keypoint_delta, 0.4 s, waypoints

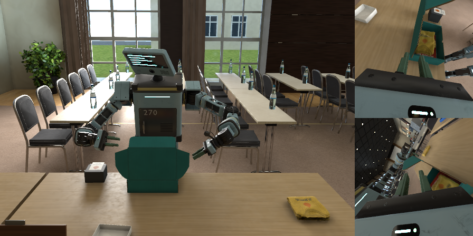R -343 641 1648, 98 4 -17, -15 73 -66, 27. L 104 707 1604, -82 58 -1, -1 0 100, 26. Base. Camera 941, 0 29 96, 100 -1 0

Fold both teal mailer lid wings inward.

R475466476492584542487559524 L488480501514518499514517499 B500500500
